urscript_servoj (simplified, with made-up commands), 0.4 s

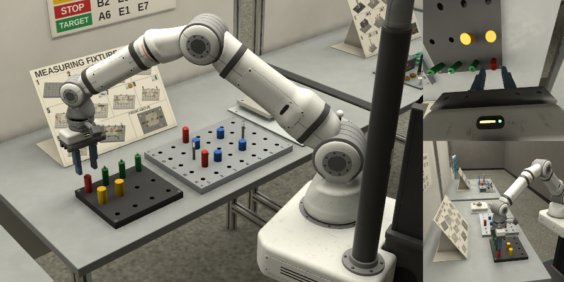R joints -18 48 74 0 58 33, 683 206 98, 0 0 -100, 26 97 0, 35. Torso joints 535. Camera -390 1185 949, 49 -72 -48, -83 -56 0
servoj([-0.3190, 0.8357, 1.2937, 0.0025, 1.0130, 0.5764])
rq_move(173)
set_torso([0.535])

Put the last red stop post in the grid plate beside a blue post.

servoj([-0.3179, 0.8414, 1.2936, 0.0051, 1.0095, 0.5738])
